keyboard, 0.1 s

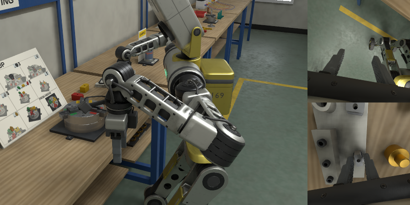R -131 691 1553, 0 100 0, 100 0 2, 24. L -78 504 768, 0 100 0, 10 0 100, 62. Base. Camera 725, 1 43 90, 100 -2 0

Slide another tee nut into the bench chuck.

-
